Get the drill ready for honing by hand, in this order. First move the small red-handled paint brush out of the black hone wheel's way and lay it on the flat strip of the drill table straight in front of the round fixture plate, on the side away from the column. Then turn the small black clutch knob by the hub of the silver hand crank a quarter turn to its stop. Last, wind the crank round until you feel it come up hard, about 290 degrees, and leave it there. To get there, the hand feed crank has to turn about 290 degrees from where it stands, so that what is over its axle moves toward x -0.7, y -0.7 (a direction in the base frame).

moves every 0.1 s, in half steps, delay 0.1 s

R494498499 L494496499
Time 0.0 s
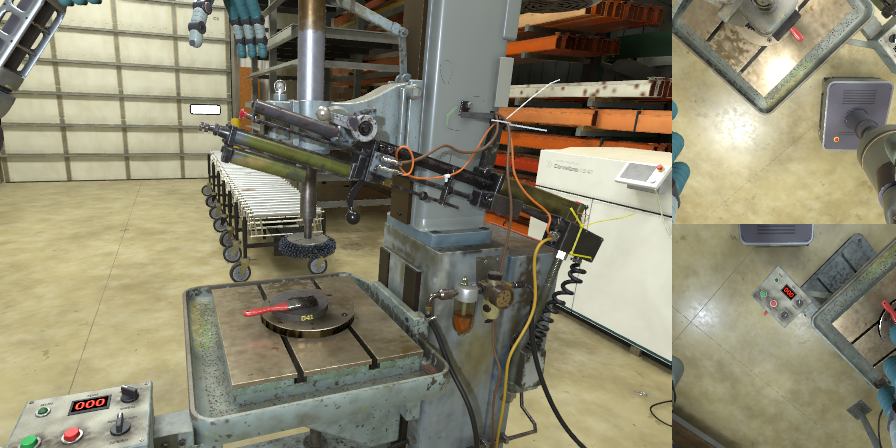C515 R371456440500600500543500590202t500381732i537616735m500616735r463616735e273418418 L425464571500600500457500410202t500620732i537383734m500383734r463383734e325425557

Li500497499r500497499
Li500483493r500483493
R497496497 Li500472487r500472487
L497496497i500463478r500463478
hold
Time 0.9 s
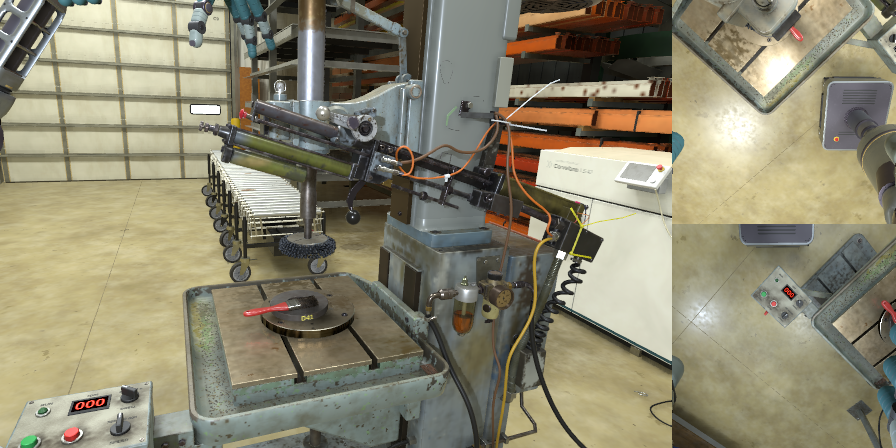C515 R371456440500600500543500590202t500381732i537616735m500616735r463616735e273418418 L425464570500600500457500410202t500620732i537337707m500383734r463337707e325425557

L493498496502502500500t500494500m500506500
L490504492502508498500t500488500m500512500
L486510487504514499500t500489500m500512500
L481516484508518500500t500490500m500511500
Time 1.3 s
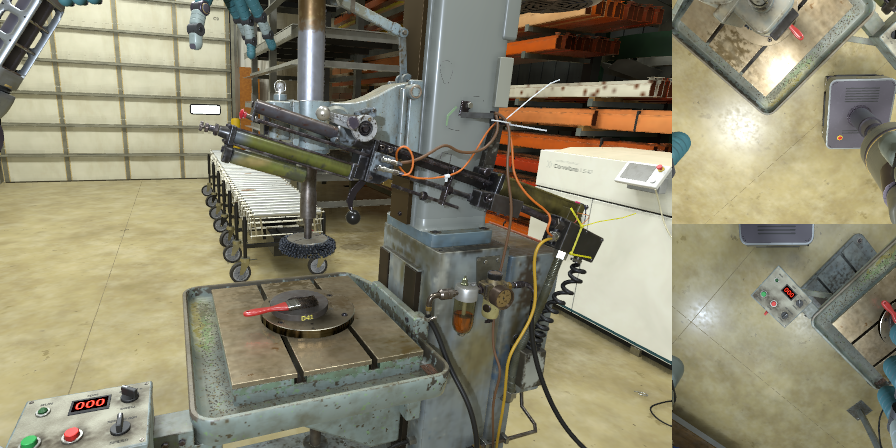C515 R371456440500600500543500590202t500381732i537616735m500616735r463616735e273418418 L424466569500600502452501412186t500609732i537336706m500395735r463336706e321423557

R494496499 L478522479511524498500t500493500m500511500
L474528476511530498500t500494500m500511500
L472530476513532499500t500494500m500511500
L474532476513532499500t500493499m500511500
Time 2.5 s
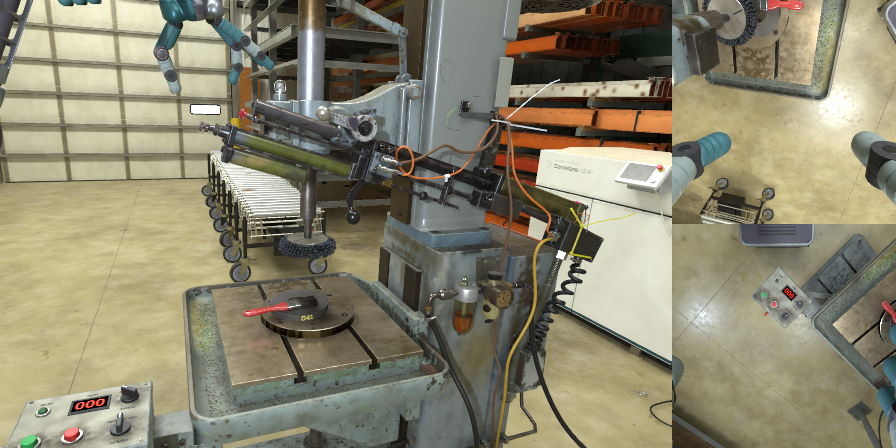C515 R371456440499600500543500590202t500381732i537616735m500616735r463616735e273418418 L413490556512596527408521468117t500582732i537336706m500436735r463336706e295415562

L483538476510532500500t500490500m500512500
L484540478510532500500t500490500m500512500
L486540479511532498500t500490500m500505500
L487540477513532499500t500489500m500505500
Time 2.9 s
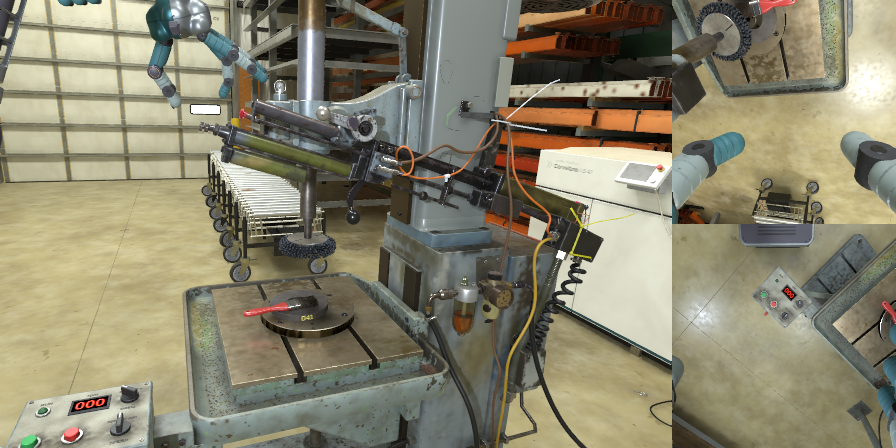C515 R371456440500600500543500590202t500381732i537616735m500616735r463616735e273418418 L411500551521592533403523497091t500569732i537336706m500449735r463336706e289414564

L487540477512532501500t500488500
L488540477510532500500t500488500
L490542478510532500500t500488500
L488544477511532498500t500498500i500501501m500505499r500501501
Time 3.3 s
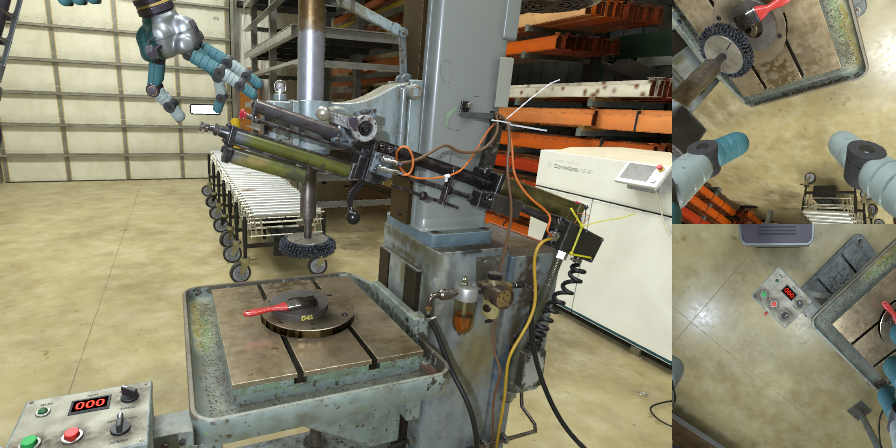C515 R371456440500600500543500590202t500381732i537616735m500616735r463616735e273419418 L410510546529589535405522523076t500556732i537336706m500452735r463336706e286414565

L490544479511532498500t500491498i500507506m500517496r500507506
L490542481511532498500t500496500i500499500m500499500r500499500
L492544482512532501500t500492499i500501501m500505499r500501501
L494546480513534499500t500498501i500496497m500491502r500496497
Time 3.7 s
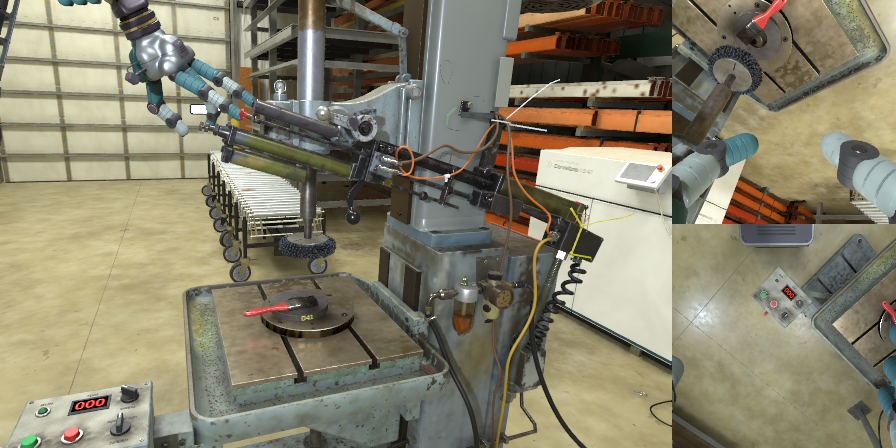C515 R371456440500600500543500590202t500381732i537616735m500616735r463616735e273418418 L409520542538585536414519547063t500550731i537337708m500458733r463337708e284414566

L496548481511534498500
L495552476512536502500m500494501
L491560463519546508500i500499499
R499500487 L490568451530558513500i500501500
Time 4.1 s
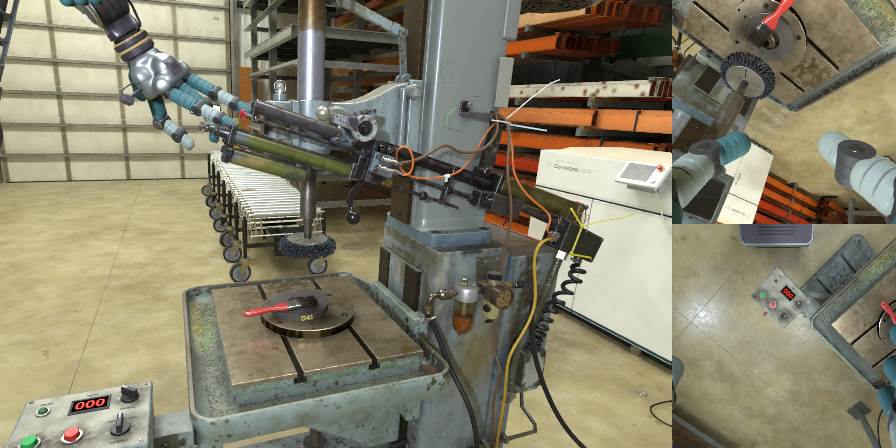C515 R371456442500600500542500591202t500381732i537616735m500616735r463616735e273418418 L411527545547582531418528551069t500550732i537330701m500453734r463335706e280414568

R497500483 L490576441541570517500i500503503
R497498485 L498492489504500501500i500506506
hold
R496496501 Li500502502
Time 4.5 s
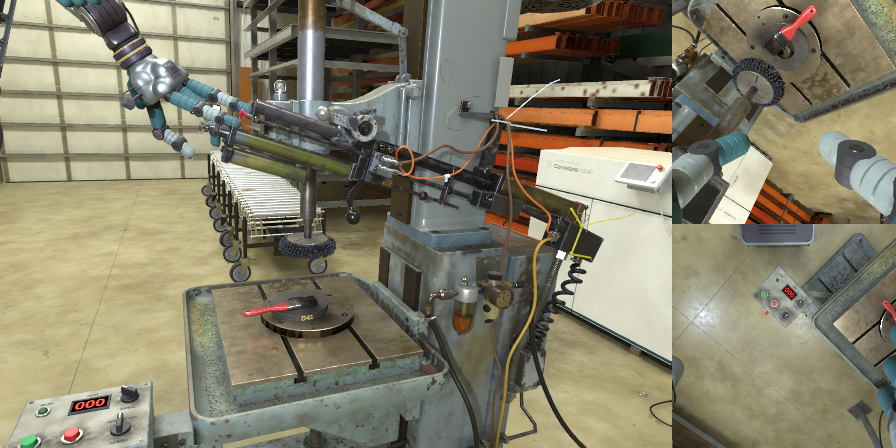C515 R371456438500600500543500590202t500381732i537616735m500616735r463616735e273419417 L412528542550582527417537542069t500550732i537337707m500453734r463335706e277415569

R497496514 L498500510i500498498
R498496518 L497498514511512504500i500498498
L496498509t500499500
R494498499 L490498508t500495500m500505500
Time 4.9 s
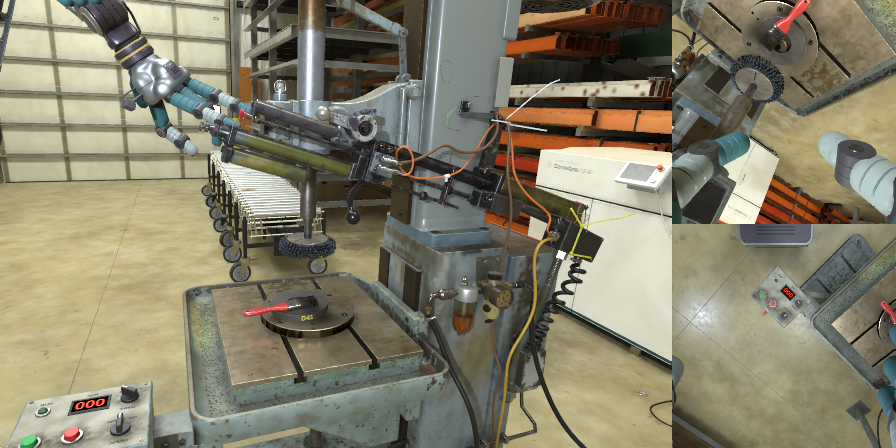C515 R371456442500600500542500591202t500381732i537616735m500616735r463616735e274419418 L412528545550582529420530551069t500550732i537338709m500453734r463335706e278415569

R493498492 L485498511
R494498491 L479506520503502503500t500494500m500505500
R495496495 L475516533502504502500t500498500m500501500r500501500
L471534539501508504500t500494498i500500499m500508498r500503502
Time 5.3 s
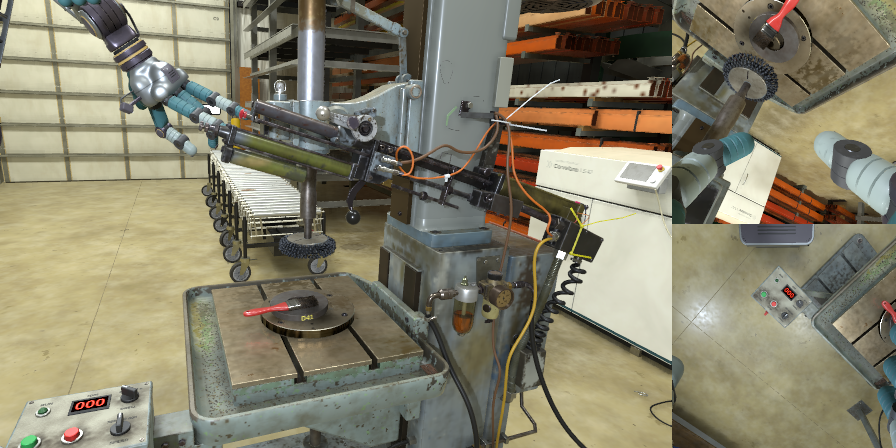C515 R371456440500600500543500590202t500381732i537616735m500616735r463616735e273418418 L408532550549582530421528554059t500545732i537339710m500457734r463338709e275415570

L471550539503512505500t500499500i500497497m500502500r500500499
L479564530505514507500t500496499i500498498m500505499r500497497
L490570520505516507500t500501501i500494494m500498501r500493494
L498574512504518509500i500494494
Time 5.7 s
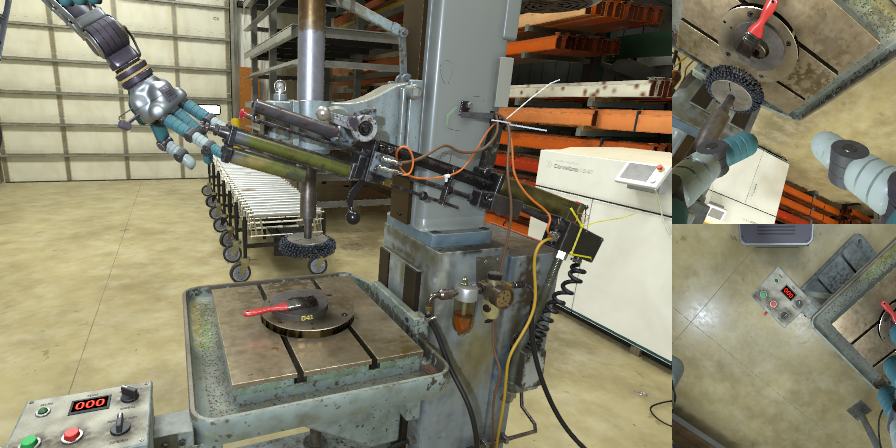C515 R371456441500600500543500590202t500381732i537616735m500616735r463616735e274419418 L405544556548583527425523562052t500542731i537342712m500462734r463343713e275415570

L505576507504518509500
L512576502504518509500i500493494r500495496
L515578499504518509500
L519576496504518509500
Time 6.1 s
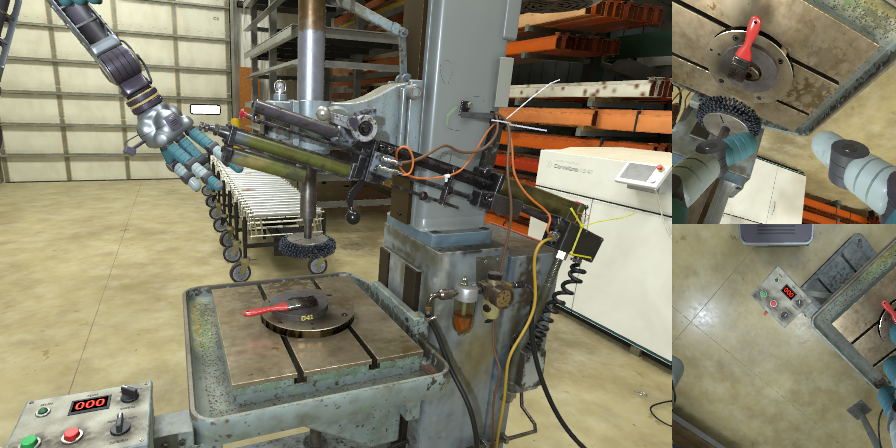C515 R371456441500600500543500590202t500381732i537616735m500616735r463616735e273418418 L408562557545586523433515573055t500543732i537338709m500460734r463337707e288415566

L522572494505518507500r500499499
L527568489503520507500
L531564488503520507500
L535564487505518507500
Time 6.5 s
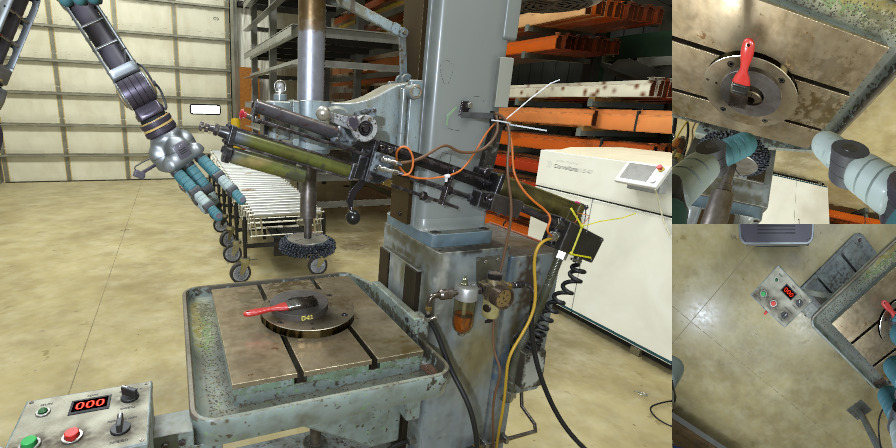C515 R371456441500600500543500590202t500381732i537616735m500616735r463616735e273418418 L414578555542589520444508582055t500543732i537336707m500460734r463336706e306418562

L540564486505516507500
L542564484503516505500
L546564483503518505500
L546562483503516505500
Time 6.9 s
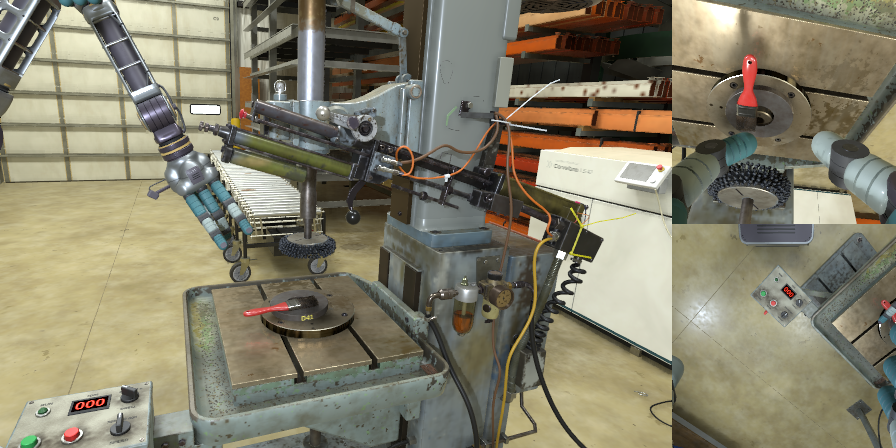C515 R371456441500600500543500590202t500381732i537616735m500616735r463616735e273418418 L423594553538591518454502589055t500543732i537336707m500460734r463336706e325425556

L546560483503516505500
L548558486502514502500
L548560486502514502500
L550560486502512502500
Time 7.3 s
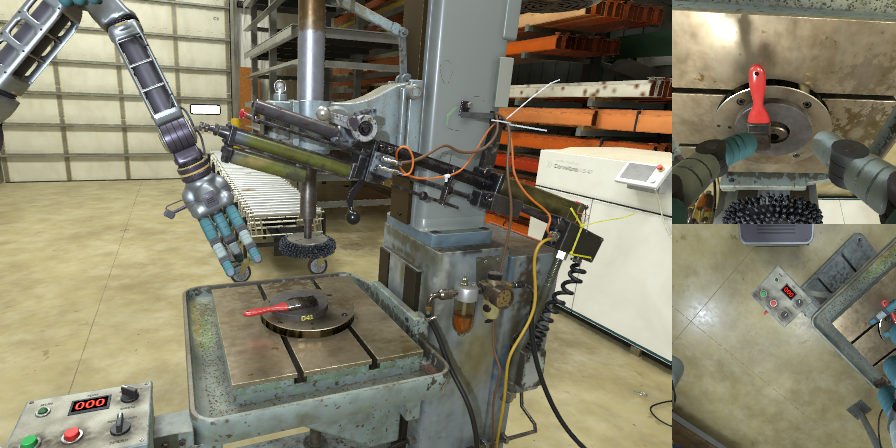C515 R371456441500600500543500590202t500381732i537616735m500616735r463616735e273418418 L433608550535592516464498593055t500543732i537336707m500460734r463336706e342435552

L549562490502510502500
L544556493500508500500
L533548497500506498500
L523534499
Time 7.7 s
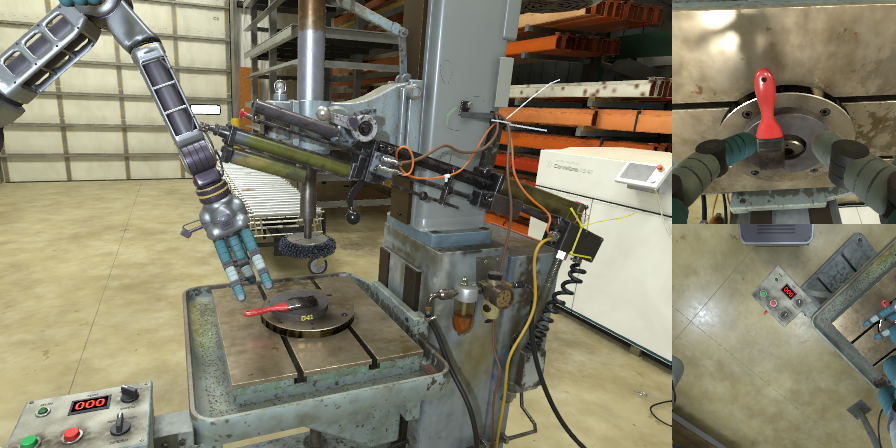C515 R371456441500600500543500590202t500381732i537616735m500616735r463616735e273418418 L442622549532593515469495595055t500543732i537336707m500460734r463336706e354446550

L515524499
L510512500
hold
hold
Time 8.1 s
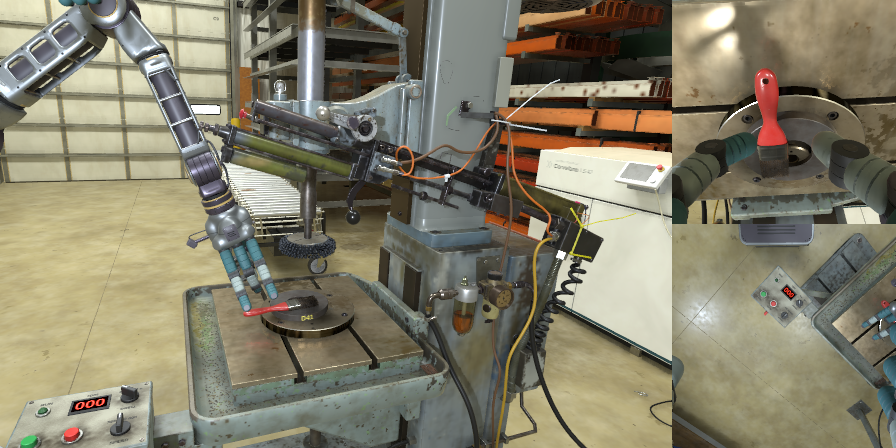C515 R371456441500600500543500590202t500381732i537616735m500616735r463616735e273418418 L445626549534593515470496595055t500543732i537336707m500460734r463336706e358450548

hold
hold
hold
hold
L496492499
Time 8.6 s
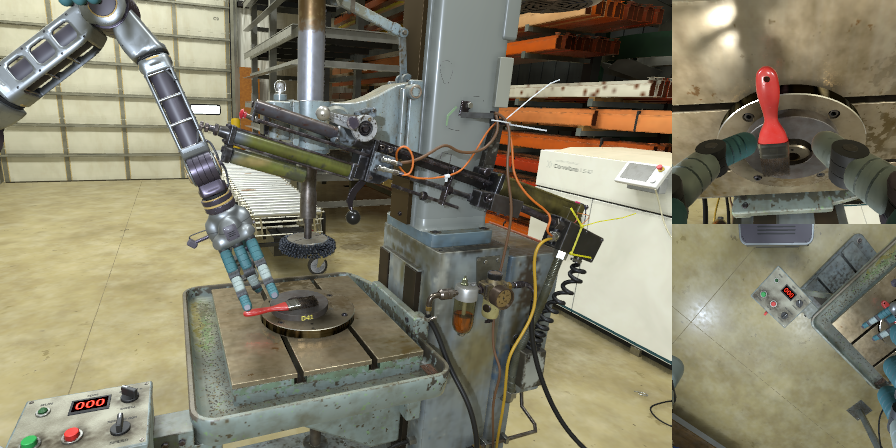C515 R371456441500600500543500590202t500381732i537616735m500616735r463616735e273418418 L445626549534593515470496595055t500543732i537336707m500460734r463336706e358449548

L494492499
hold
L496496499
hold
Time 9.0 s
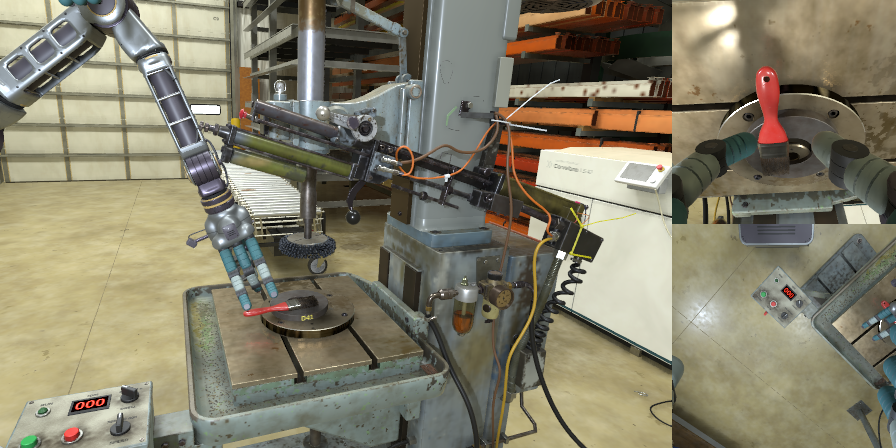C515 R371456441500600500543500590202t500381732i537616735m500616735r463616735e273418418 L445625549534593515470496595055t500543732i537336707m500460734r463336706e357449548

Lt500497500m500502500
L500500498t500494500m500504500
L503506497m500504500
L507514495498498500500t500495500m500504500
L511520494t500497499i500501500r500501501
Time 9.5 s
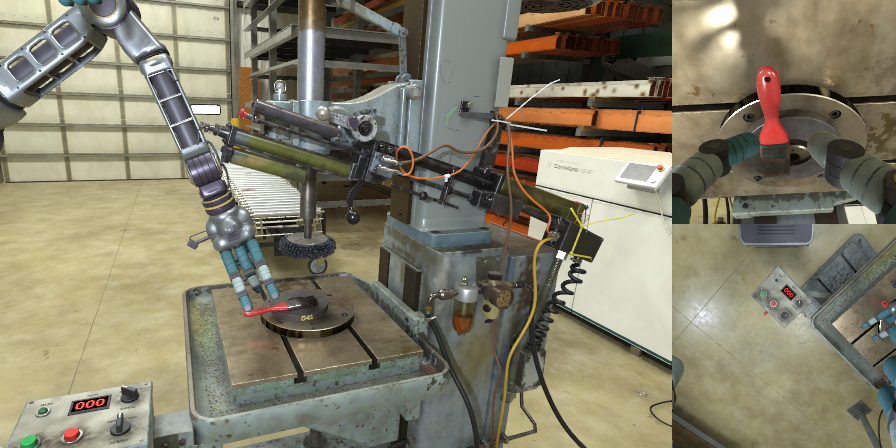C515 R371456441500600500543500590202t500381732i537616735m500616735r463616735e273418418 L446627548534593514469497595046t500538732i537336707m500464734r463336706e359451548

L515528495498498498500t500493498i500504503m500511497r500507506
L518532494497498497500t500499500i500499499m500501500r500501500
L519536496497498497500t500495499i500502502m500506499r500503503
L518534500498498498500t500503501i500498498m500496502r500496496
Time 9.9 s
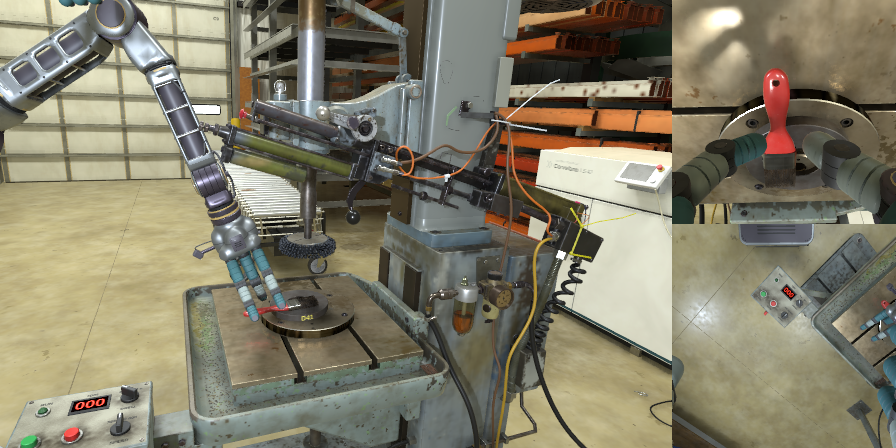C515 R371456441500600500543500590202t500381732i537616735m500616735r463616735e273418418 L450636547534593513467499594035t500534731i537338708m500470733r463338709e365457545

L516538499t500502501
L515536499498500498500
L512532502r500496496
L510524502r500496497
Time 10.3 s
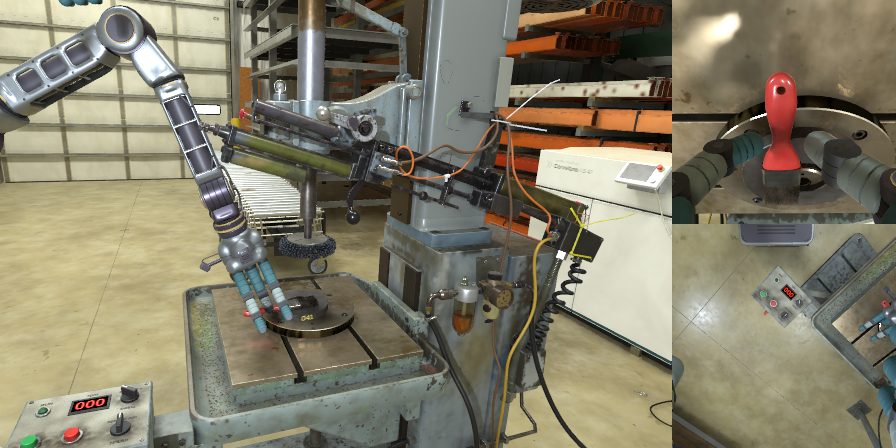C515 R371456441500600500543500590202t500381732i537616735m500616735r463616735e273418418 L454644548534593513466499594041t500536732i537336706m500467735r463343713e370465543

L506516501
L504510501r500494494
L504502501r500496496
hold
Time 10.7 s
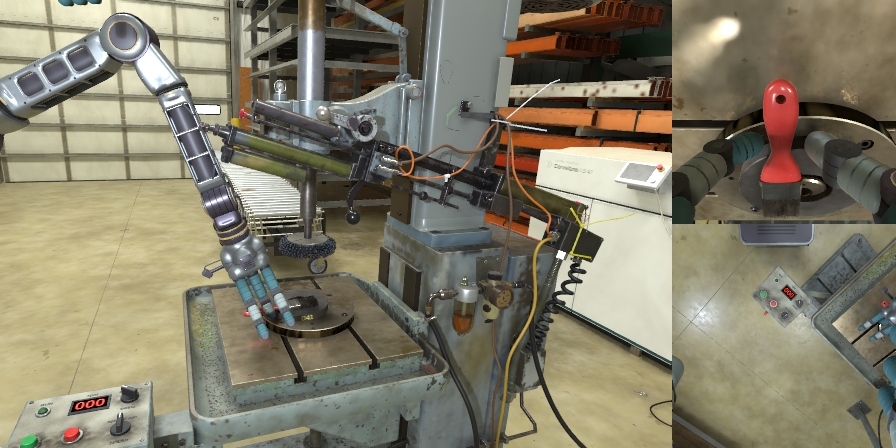C515 R371456440500600500543500590202t500381732i537616735m500616735r463616735e273418418 L454647548534593513466499594041t500536732i537336706m500467735r463337707e372467541

hold
L508498500t500499500m500501500
L513498497500502498500t500495499i500503503m500507498r500503502
Lt500488497i500507506m500517495r500509508
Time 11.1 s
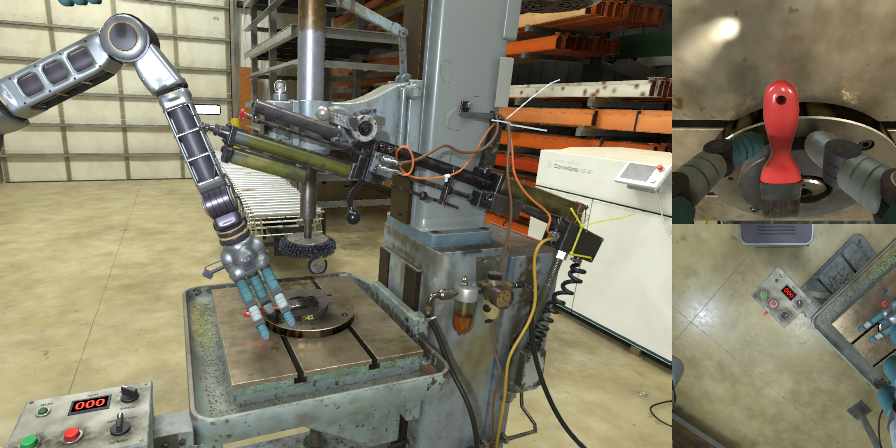C515 R371456441500600500543500590202t500381732i537616735m500616735r463616735e273418418 L455648548534593514465499594040t500536732i537336707m500468734r463337707e372468541

Lt500481494i500510508m500527490r500510508
Lt500477492i500510508m500528489r500510508
Lt500480493i500510508m500521492r500510508
Li500510507m500521492r500511507
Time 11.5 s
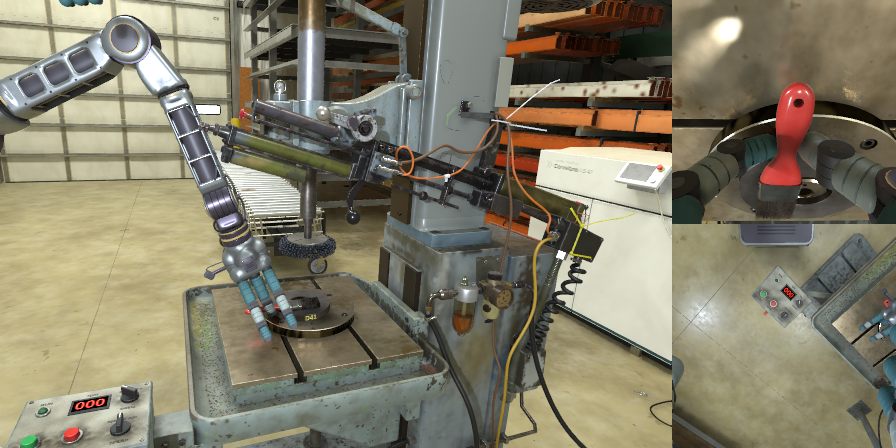C515 R371456441500600500543500590202t500381732i537616735m500616735r463616735e273418418 L456648548534593513466499594017t500527730i537348716m500482730r463349717e372468541

Li500511507m500522491r500511507
Li500511507m500524490r500511507
Lt500483494i500511506r500511506
Li500511506r500511506
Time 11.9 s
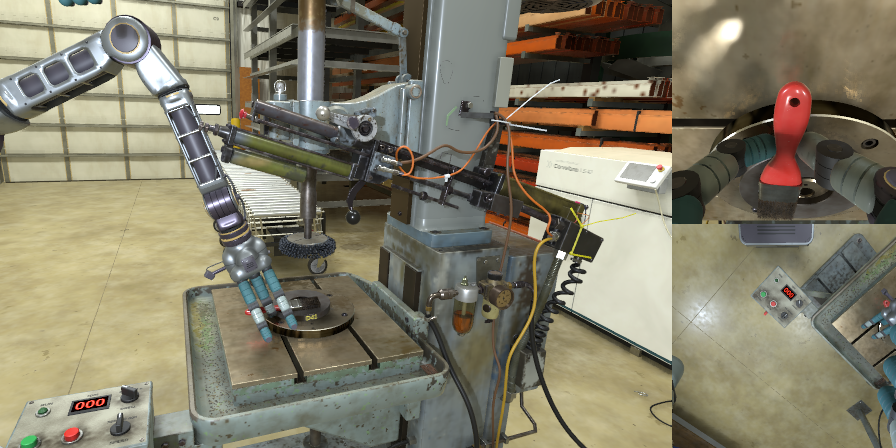C515 R371456441500600500543500590202t500381732i537616735m500616735r463616735e273418418 L456648548534593513466499594017t500527730i537363726m500482731r463365727e372468541

Li500511506r500509505
Li500510505r500509504
hold
hold
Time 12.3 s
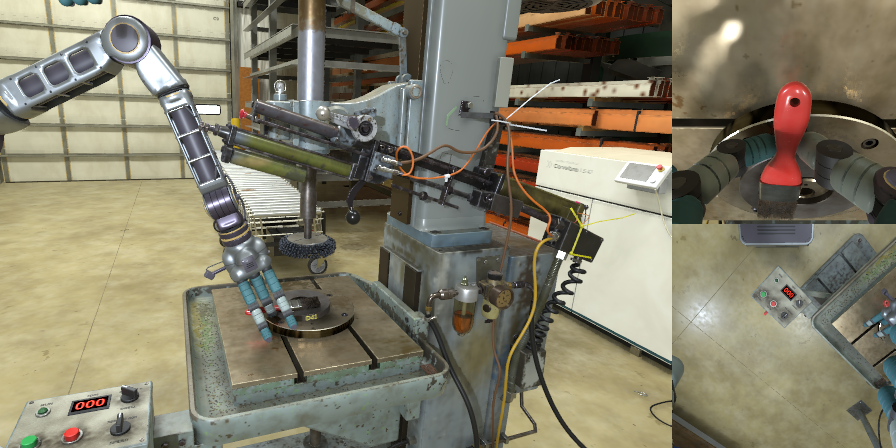C515 R371456441500600500543500590202t500381732i537616735m500616735r463616735e273418418 L456648548534593513466499594017t500527730i537374731m500482731r463375732e372468541

L500488498
L500482498
L498474498
L497470497
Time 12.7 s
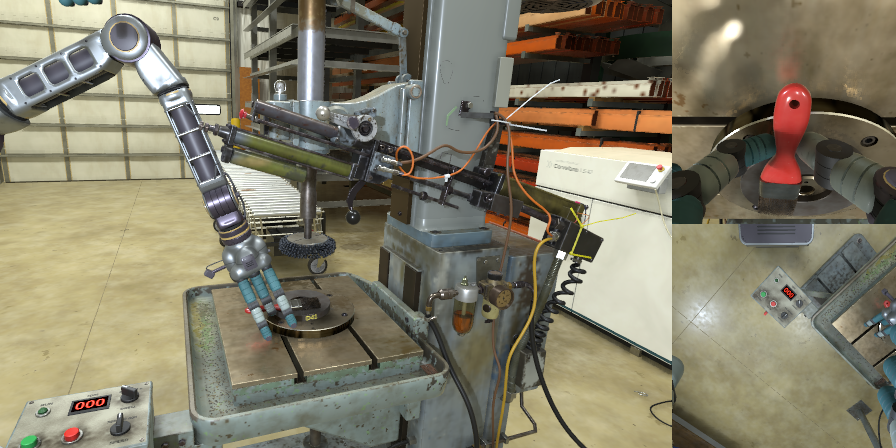C515 R371456441500600500543500590202t500381732i537616735m500616735r463616735e273418418 L456645548535593513466500594017t500526730i537374731m500481731r463376732e371467542

L495466497
L491466496t500485495i500502501m500522491r500501501
L487470495t500489497i500503501m500518493
L487476495t500486495i500502501m500521491
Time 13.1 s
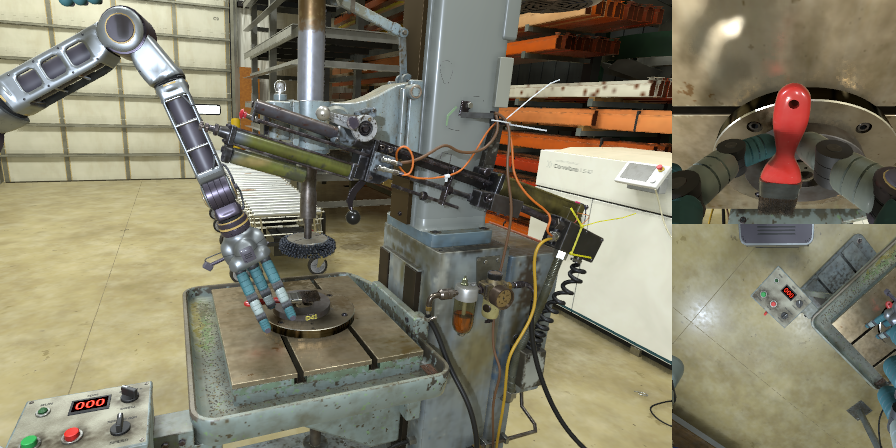C515 R371456441500600500543500590202t500381732i537616735m500616735r463616735e273418418 L455640547535593513466500594017t500526730i537376732m500481731r463376733e368462544

Lt500484494m500524489
L494494499t500483494m500526489
Lt500482493m500527488r500500499
Li500499500
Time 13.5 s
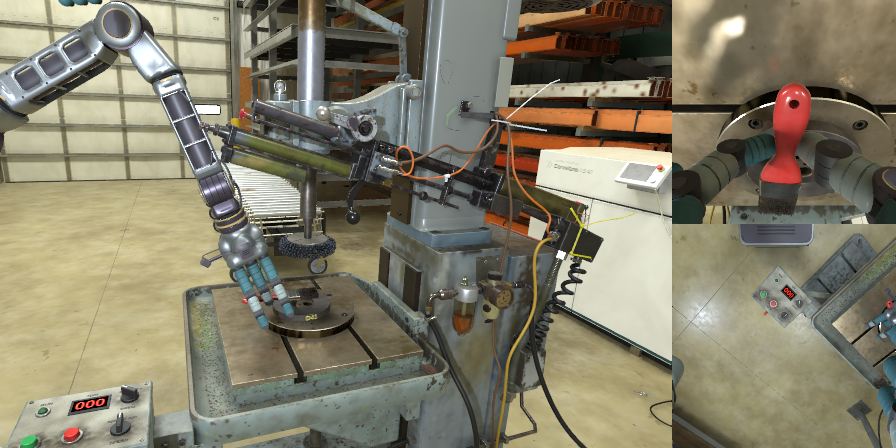C515 R371456441500600500543500590202t500381732i537616735m500616735r463616735e273418418 L454639547535593513466500594016t500526730i537377732m500481731r463377733e367461544

hold
L492494500500504500500
L487494501500510500500
L483496505500516500500
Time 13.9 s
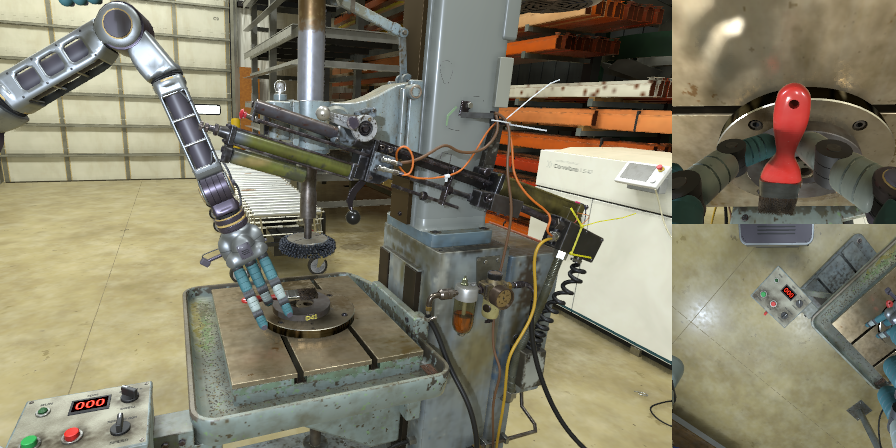C515 R371456441500600500543500590202t500381732i537616735m500616735r463616735e273418418 L453638547535593512470499595016t500526730i537375732m500481731r463377732e367460545

L480496506500520498500e498498512
L478494510500524498500e495496515
L473494511498528500500
L471496512498532500500
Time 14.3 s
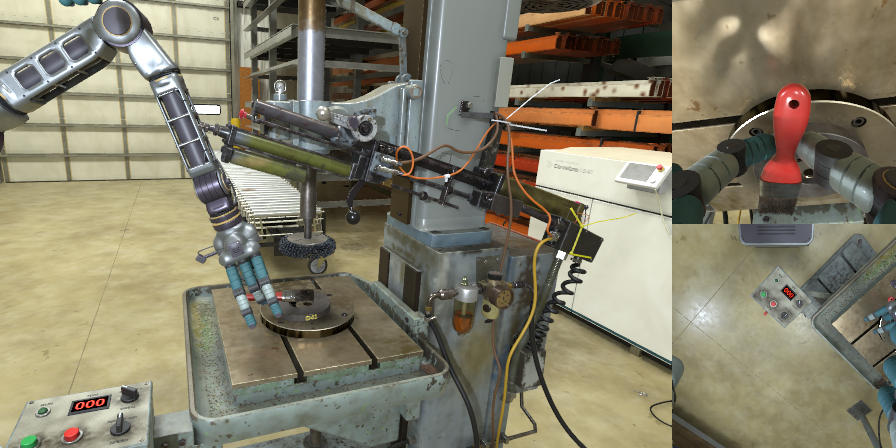C515 R371456440500600500543500590202t500381732i537616735m500616735r463616735e273418418 L448638549537593504490499600016t500526730i537375732m500481731r463377732e365458549

L471498512500532500500
L477496513500532500500
L478496508498532500500
L479496512498530500500
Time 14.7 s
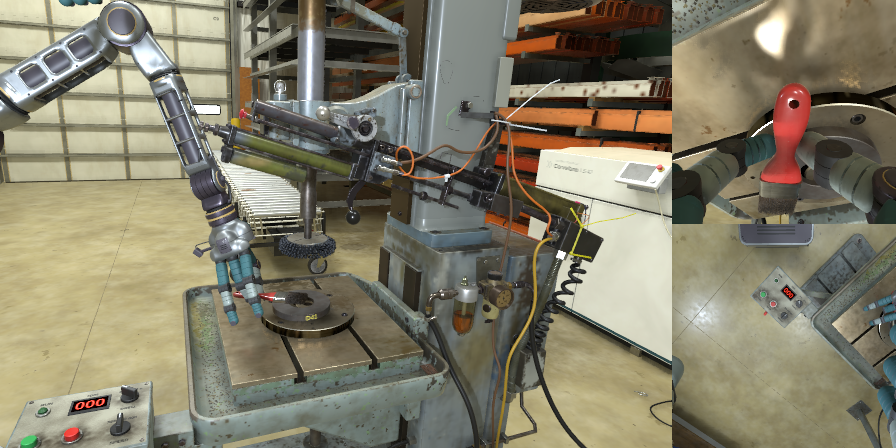C515 R371456441500600500543500590202t500381732i537616735m500616735r463616735e273418418 L444638551537593497512499599016t500526730i537375732m500481731r463377732e361458561

L479498514498530500500
L479500512498532500500
L479500512498532500500
L481498512500532500500
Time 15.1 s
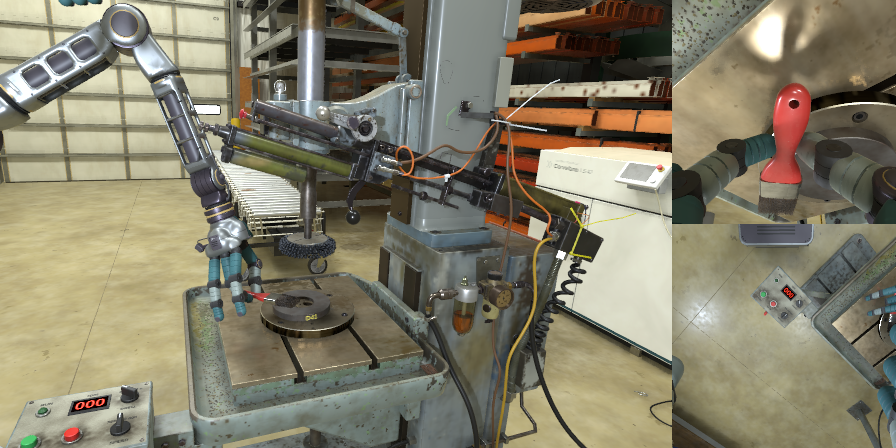C515 R371456441500600500543500590202t500381732i537616735m500616735r463616735e273418418 L440639553534593486538500592016t500526730i537375732m500481731r463377732e359458567

L483498513500530500500e501510513
L483500511498530500500
L481502512498530500500
L483504511500532500500
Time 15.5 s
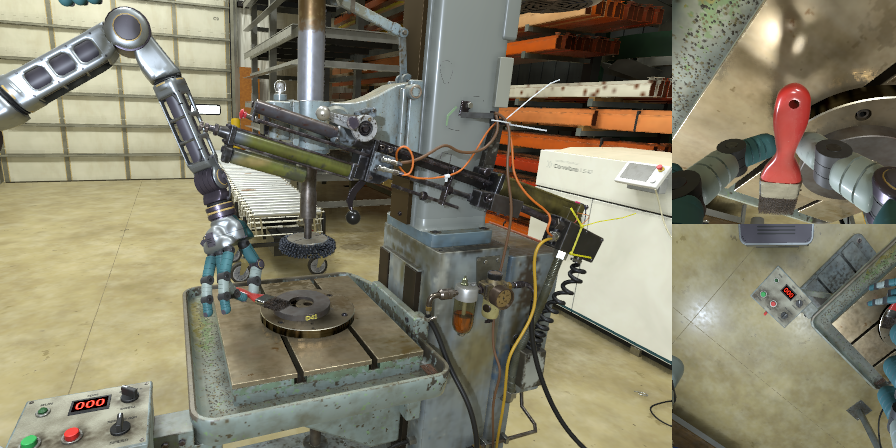C515 R371456441500600500543500590202t500381732i537616735m500616735r463616735e273418418 L437640556531593479557500582016t500526730i537375732m500481731r463377732e358460571

L484504509500532500500
L482506508500530500500
L483508511500530500500
L483512513500532500500
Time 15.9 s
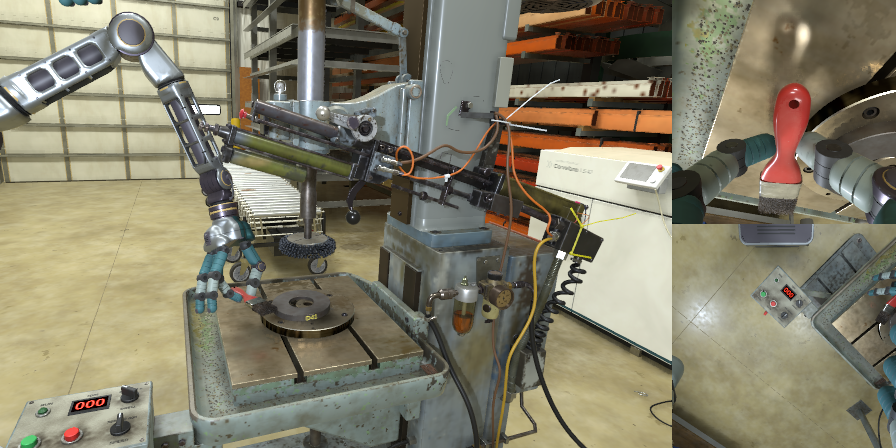C515 R371456441500600500543500590202t500381732i537616735m500616735r463616735e273418418 L433642558523593472577500564016t500526730i537375732m500481731r463377732e359462572

L485516511498532500500
L486524509498530500500
L488530510500528500500t500483494m500528487r500499500
L491532506500518498500
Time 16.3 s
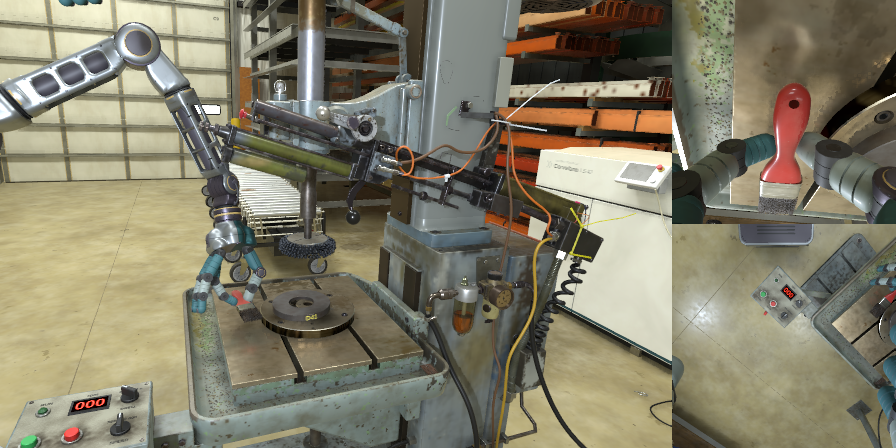C515 R371456441500600500543500590202t500381732i537616735m500616735r463616735e273418418 L431649560516593467589501545016t500526730i537375732m500481731r463376732e362469575

L493530503500510498500
L496524501500504498500
L496514501e516520491
L496504499e513512488
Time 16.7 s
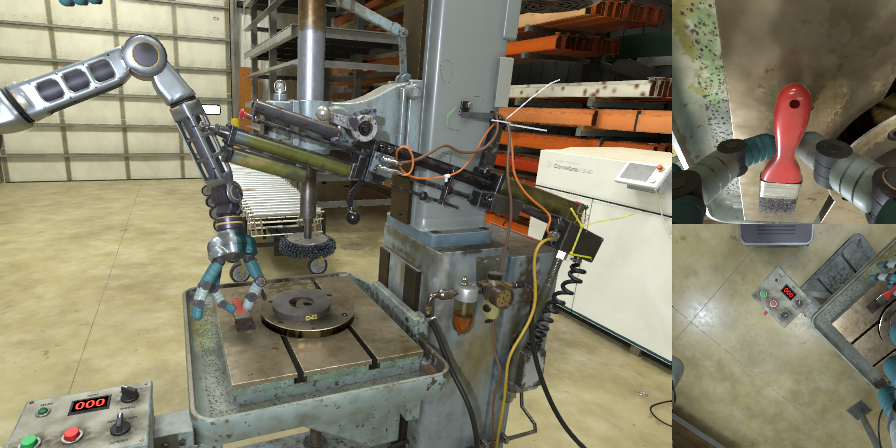C515 R371456441500600500543500590202t500381732i537616735m500616735r463616735e273418418 L430654560516593466591500542016t500526731i537375732m500482731r463375732e365474576

Le508508493
hold
hold
L498502500
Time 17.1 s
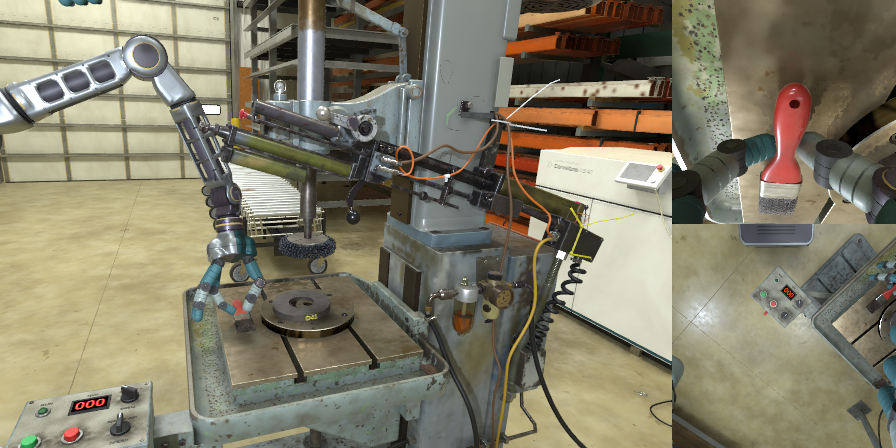C515 R371456441500600500543500590202t500381732i537616735m500616735r463616735e273418418 L430654560516593466591500542016t500526731i537375732m500482731r463375732e365474575

L498508500
L496510499500502500500
L496508499
L496506499
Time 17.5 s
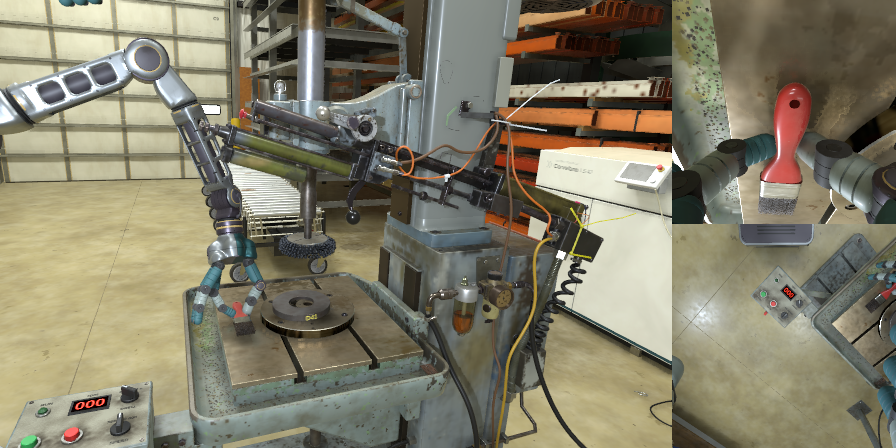C515 R371456441500600500543500590202t500381732i537616735m500616735r463616735e273418418 L430657560515593466591500542016t500526731i537375732m500481731r463375732e366476576

L496504499
L496506499
L496508499
hold
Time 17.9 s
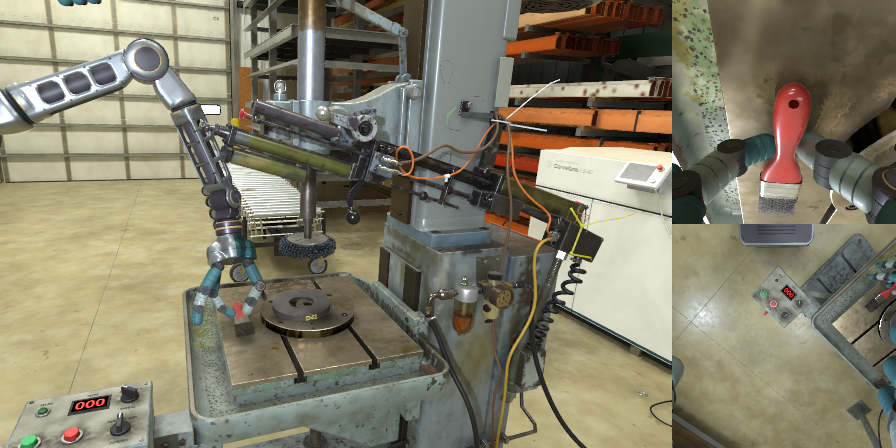C515 R371456440500600500543500590202t500381732i537616735m500616735r463616735e273418418 L430657560516593467591499541016t500526730i537375732m500481731r463375732e366477576

hold
hold
Lt500492498m500515494
Lt500501500m500501500
Lm500499500
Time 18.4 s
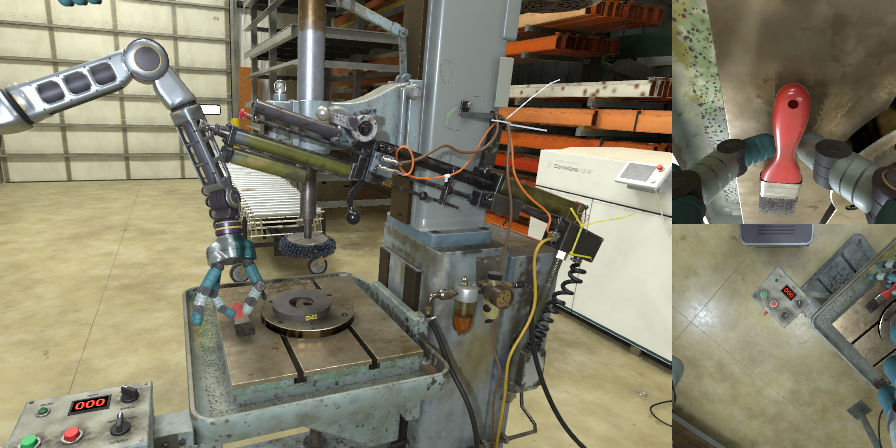C515 R371456441500600500543500590202t500381732i537616735m500616735r463616735e273418418 L430657560517593467591499541018t500526730i537375732m500480732r463375732e366477577

Lt500502500m500499499
Lt500503500m500500499
Lt500505501m500499499
Lt500510502i500484491m500493501r500484492
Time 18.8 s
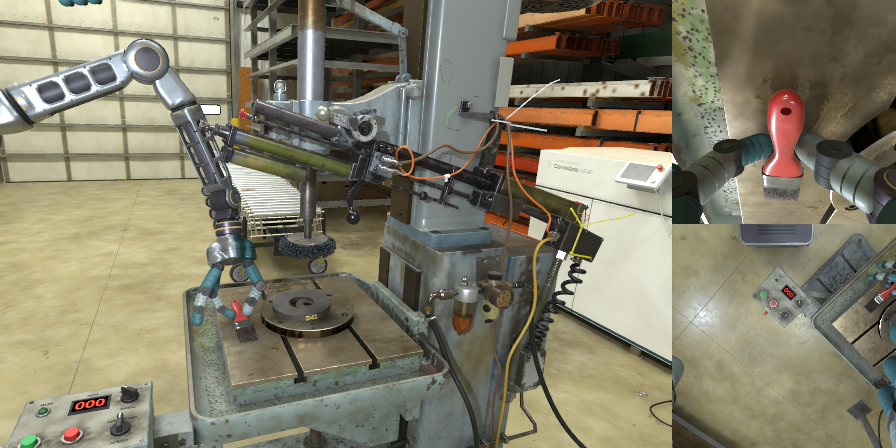C515 R371456441500600500543500590202t500381732i537616735m500616735r463616735e273418418 L430657560517593467591499541020t500526729i537375732m500477732r463375732e366477577

Lt500512503i500478488m500490502r500478488
Lt500514504i500474484r500478487
Lt500515504i500479486m500492502r500479486
Lt500514504i500483487m500493502r500484488
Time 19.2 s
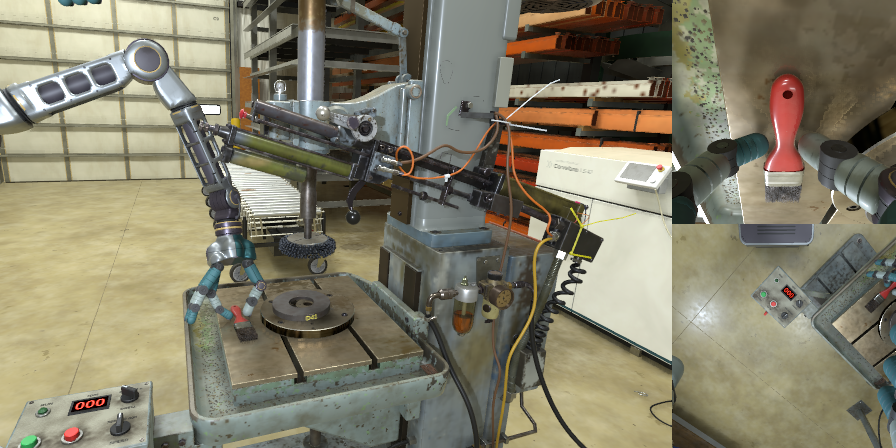C515 R371456441500600500543500590202t500381732i537616735m500616735r463616735e273418418 L430657560516593466591499541032t500531729i537352719m500471733r463354720e366477576

Lt500514504i500488491m500494502r500487490
Lt500505502i500493494m500498501r500492493
Lt500498500i500501501m500506499r500499500
Lt500493499i500507506m500512497r500509507
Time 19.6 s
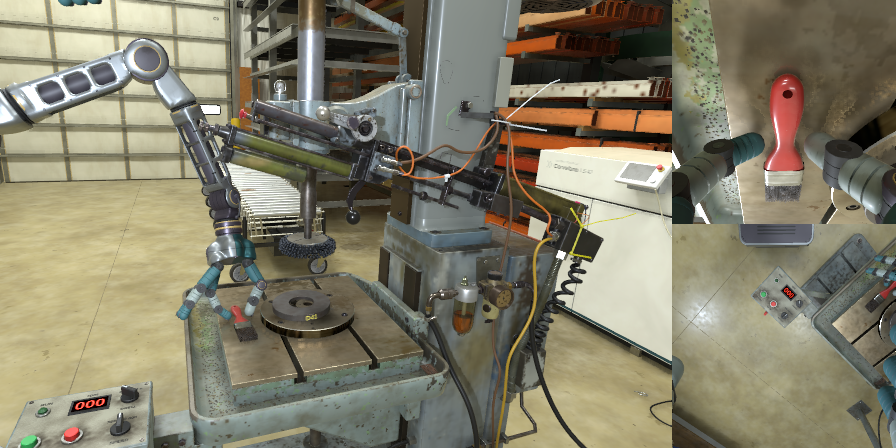C515 R371456441500600500543500590202t500381732i537616735m500616735r463616735e273418418 L430657560516593466591499542039t500535731i537340710m500468734r463337708e366477576

Lt500490498i500509507m500517495
Li500509507m500511497r500510508
L493500496t500506502i500487489m500488503r500490492
L491490496t500510503m500484505
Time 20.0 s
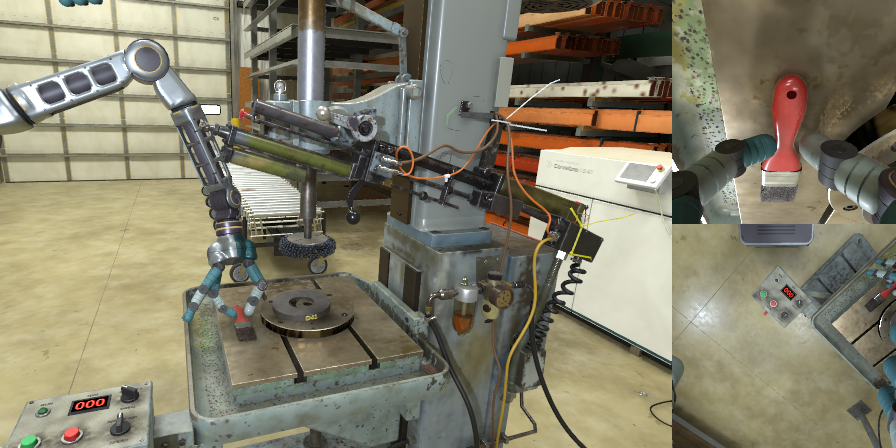C515 R371456441500600500543500590202t500381732i537616735m500616735r463616735e273418418 L430657561517593467591499542020t500529729i537351719m500480731r463346715e366477576

L492472498t500511504i500485487
L496452499
L496438501t500501500
L494434501t500498499e483460486
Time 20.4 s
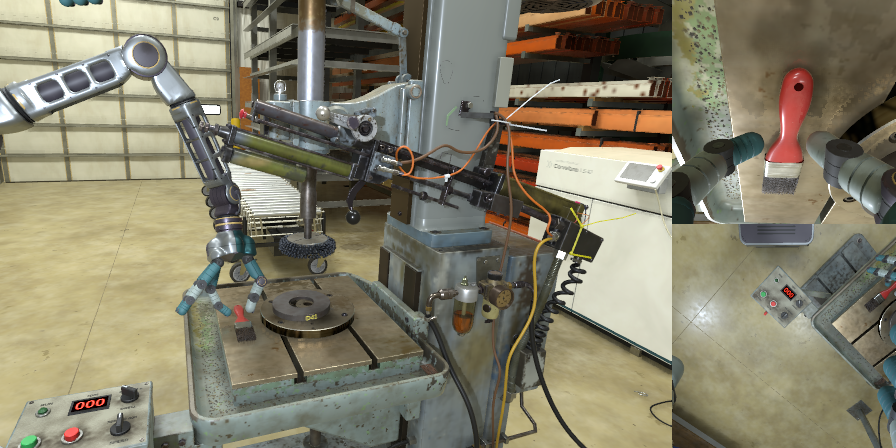C515 R371456441500600500543500590202t500381732i537616735m500616735r463616735e273418418 L429651561516593466591499542044t500539733i537336707m500467735r463336707e363470574

L494448501e486470491
L494474501
hold
hold
